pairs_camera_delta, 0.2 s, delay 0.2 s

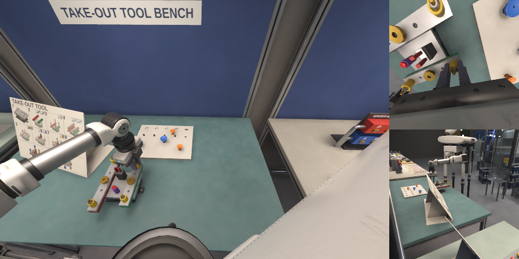R -244 146 610, 0 72 69, 24 -67 70, 19. Base. Camera 628, 0 -72 -70

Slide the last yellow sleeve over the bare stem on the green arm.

grip=+34
